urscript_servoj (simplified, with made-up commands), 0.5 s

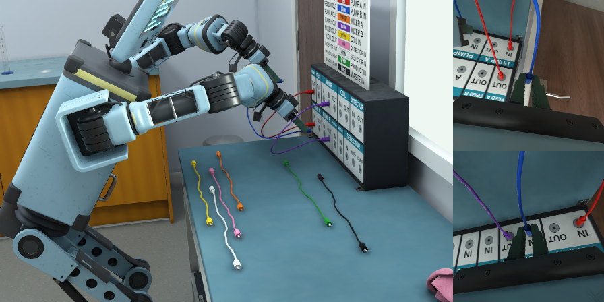R joints 134 2 -106 70 -112 66 -105, 693 26 935, 64 0 -77, -2 100 -1, 13. L joints 149 41 -101 98 -102 73 -120, 644 212 1066, 64 0 -77, 0 100 0, 13. Torso joints 341. Base. Camera 221 -1929 1540, 11 94 -32, 99 -13 -6
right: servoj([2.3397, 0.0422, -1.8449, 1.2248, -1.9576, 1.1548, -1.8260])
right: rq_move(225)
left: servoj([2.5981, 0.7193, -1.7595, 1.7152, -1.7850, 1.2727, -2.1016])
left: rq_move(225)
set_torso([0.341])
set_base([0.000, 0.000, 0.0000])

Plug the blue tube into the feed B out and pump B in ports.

right: servoj([2.3031, 0.0053, -1.8508, 1.1165, -1.9570, 1.1234, -1.8729])
right: rq_move(255)
left: servoj([2.5986, 0.7200, -1.7601, 1.7160, -1.7853, 1.2730, -2.1000])
left: rq_move(255)
